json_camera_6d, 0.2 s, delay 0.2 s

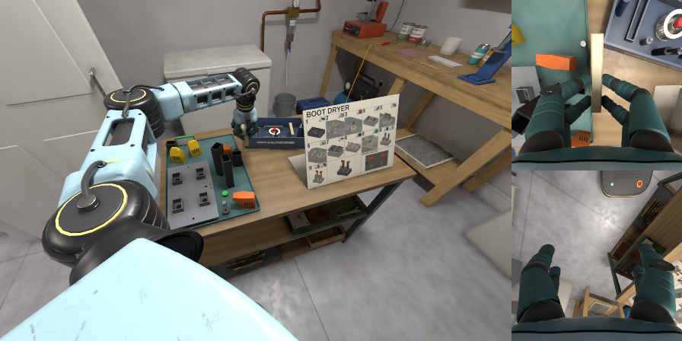R 415 200 210, 0 67 75, -74 -50 45, 112, tips 19 -66 131, 19 66 131, -19 66 131, -19 -66 131. L -43 -148 743, -5 50 86, 96 -20 17, 8, tips 18 12 130, 19 -12 130, -19 -12 130, -19 12 130. Base. Head 42 48. Camera 604, 0 -67 -74
{"right": {"position": [0.415, 0.200, 0.210], "rotation": [-0.671, 0.552, -0.495, -0.741, -0.501, 0.447], "gripper": 0.112, "thumb": [0.019, -0.066, 0.131], "index": [0.019, 0.066, 0.131], "middle": [-0.019, 0.066, 0.131], "ring": [-0.019, -0.066, 0.131]}, "left": {"position": [-0.043, -0.148, 0.743], "rotation": [-0.259, -0.842, 0.473, 0.964, -0.199, 0.175], "gripper": 0.008, "thumb": [0.018, 0.012, 0.130], "index": [0.019, -0.012, 0.130], "middle": [-0.019, -0.012, 0.130], "ring": [-0.019, 0.012, 0.130]}, "base": [0.000, 0.000, 0.000], "head": [0.734, 0.839]}

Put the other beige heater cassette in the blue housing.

{"right": {"position": [0.417, 0.197, 0.214], "rotation": [-0.671, 0.550, -0.497, -0.741, -0.500, 0.448], "gripper": 0.112, "thumb": [0.019, -0.066, 0.131], "index": [0.019, 0.066, 0.131], "middle": [-0.019, 0.066, 0.131], "ring": [-0.019, -0.066, 0.131]}, "left": {"position": [-0.041, -0.149, 0.748], "rotation": [-0.259, -0.841, 0.475, 0.964, -0.197, 0.177], "gripper": 0.000, "thumb": [0.018, -0.002, 0.124], "index": [0.019, 0.011, 0.117], "middle": [-0.019, 0.011, 0.117], "ring": [-0.019, -0.011, 0.118]}, "base": [0.069, 0.030, 0.000], "head": [0.734, 0.839]}
